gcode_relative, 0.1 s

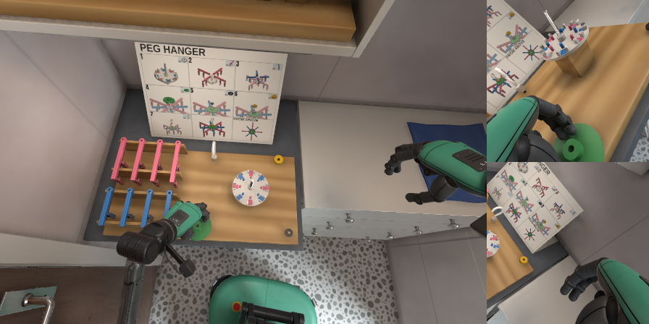R 451 -68 348, -1 -1 -100, 87 50 -2, 40, tips 15 19 124, 23 74 125, 7 74 125, -10 41 66, -22 39 60. L 342 325 43, -3 -10 -99, -93 37 -1, 37, tips 15 -20 124, 24 -71 126, 6 -73 125, -10 -41 62, -22 -40 57. Base. Camera 257 215 747, 40 2 -92, 18 -98 6

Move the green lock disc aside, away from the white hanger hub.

T1 G91 G1 X0.0 Y0.0 Z0.0 A0.0 B0.0 C0.0 S39.8
T2 G91 G1 X0.0 Y0.0 Z0.0 A0.0 B0.0 C0.0 S38.1
T2 M100 (thumb) 0.6 -2.1 -0.9
T2 M100 (ring) 0.0 1.2 3.0
T2 M100 (little) 0.6 0.9 1.6
